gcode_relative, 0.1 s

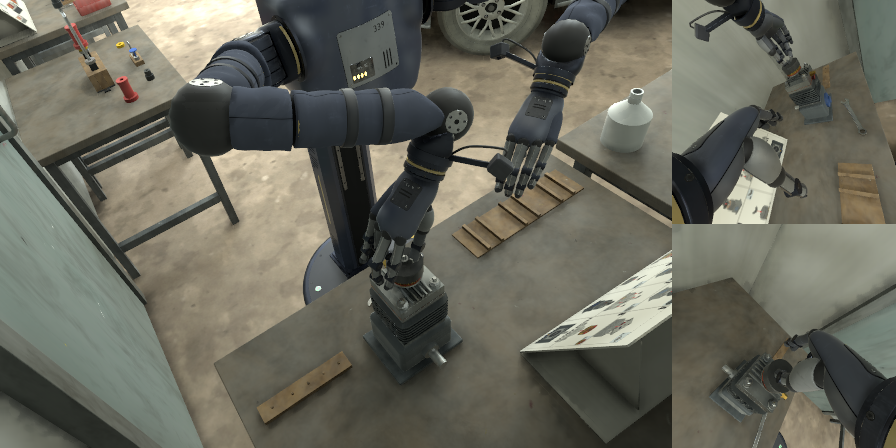R 499 -194 273, 0 0 -100, 22 -98 0, 50, tips 16 41 124, 21 105 124, 4 107 126, -13 58 122, -28 104 102. L 439 76 247, 3 -19 -98, -47 87 -18, 96, tips 15 14 122, 21 -109 123, 4 -109 124, -13 -109 121, -28 -107 100. Base. Camera 896 -456 894, -63 25 -74, 52 84 -16

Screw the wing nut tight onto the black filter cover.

T1 G91 G1 X0.6 Y-0.1 Z0.1 A0.0 B0.0 C-1.6 S34.6
